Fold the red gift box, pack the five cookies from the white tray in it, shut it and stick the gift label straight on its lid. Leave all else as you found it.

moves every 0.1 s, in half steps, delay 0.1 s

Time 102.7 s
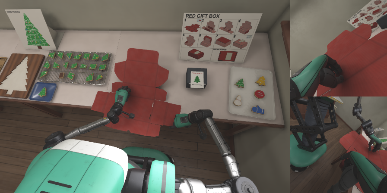C567 R524740299500600500400500495071t515488623i516604624m506544574r490540567l479539560e567679225 L444732355513581557481559421009t515466624i521441625m504441626r488440622l473438609e354704274

R508500521 L501502508498494500500
R510500521 L499500508500494500500
R510498521 L499500508500494500500
R510498521 L499500508500494500500
R510500521 L501500508500494500500
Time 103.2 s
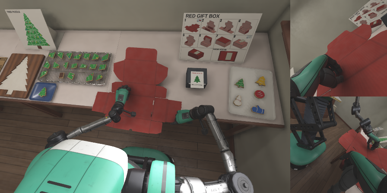C567 R526739305500600500400500496071t515488623i516604624m506544574r490540567l479539560e565683229 L444732357510582557485558420009t515465624i521441625m504441626r488440622l473438609e357705275

R509500519 L501500508
R509498519 L501500508500496500500
R507498517 L499500508500496500500
R505498515 L499500506500496500500
R504500511t497499499 L499502504
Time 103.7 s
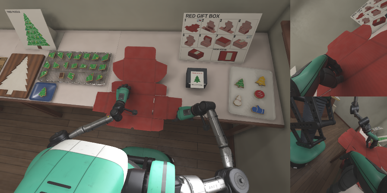C567 R528739309500600500400500496069t520490624i516604624m506544574r490540567l479539560e564686233 L444732359508582557488558419009t515465624i521441625m504441626r488440622l473438609e359706275

R503500508t493498499 L501502504500498500500t500501500
R503500506t491497499
Rt490496498 L500500502
Rt489496498
Rt487495497
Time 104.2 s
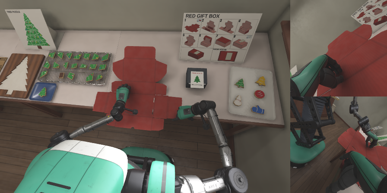C567 R528739309500600499400500496068t522490624i516604624m506544574r490540567l479539560e564686233 L444732359508582557489558419009t515466624i521441625m504441626r488440622l473438609e360707276

hold
Rt487495497
Rt484496497 L500502502
hold
Rt489495497
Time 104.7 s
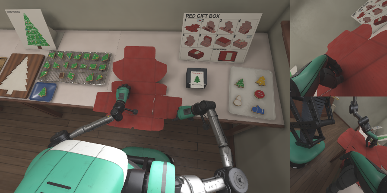C567 R528739309500600499400500497068t520490624i516604624m506544574r490540567l479539560e564686233 L444732359508582557489558419009t515466624i521441625m504441626r488440622l473438609e360707276

Rt484496496
Rt488496497
Rt484497497
Rt486497497
Rt487496497
Rt489496497
Rt491496497
hold
Rt491496498 Lt501501501
hold
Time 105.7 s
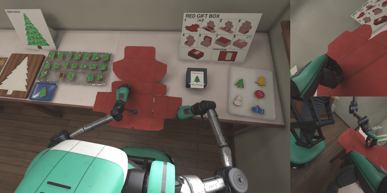C567 R528740309499600499400499497068t522491623i516604624m506544574r490540567l479539560e564686233 L444732359508582557489558419009t515465624i521441625m504441626r488440622l473438609e360707276

Rt490497498
Rt490497498
hold
hold
Rt490498498
Lt500502500
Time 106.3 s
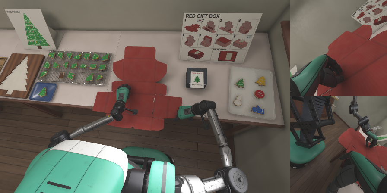C567 R528740309499600499400499497068t522491623i516604624m506544574r490540567l479539560e564686233 L444732359508582557489558419009t515465625i521441625m504441626r488440622l473438609e360706276

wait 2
Rt491499499 L500500502
hold
Rt491500499
hold
Rt491500499
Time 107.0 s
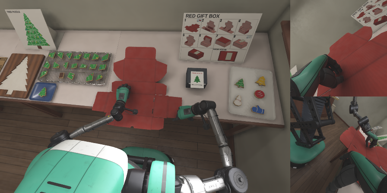C567 R529740310500600499400500497067t522492623i516604624m506544574r490540567l479539560e564686233 L444732359508582557489558419010t515466624i521441625m504441626r488440622l473438609e360706276

Rt491501499
Rt491501500
hold
hold
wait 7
Lt500501500
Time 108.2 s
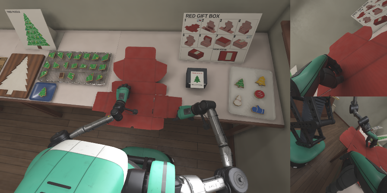C567 R529739310500600499400500496067t522492623i516604624m506544574r490540567l479539560e564686233 L444732359508582557489558419010t515466624i521441625m504441626r488440622l473438609e360706276

Lt500500501
Lt500500501
Lt499500500
Rt491500499 Lt500501500
Rt492500499
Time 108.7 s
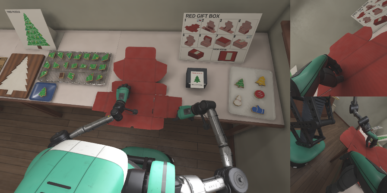C567 R529739310500600499400500496067t522492623i516604624m506544574r490540567l479539560e564686233 L444732359508582557489558419009t515465625i521441625m504441626r488440622l473438609e360706276

Rt491500499 Lt500501500
hold
Rt490500500
hold
Rt490500500
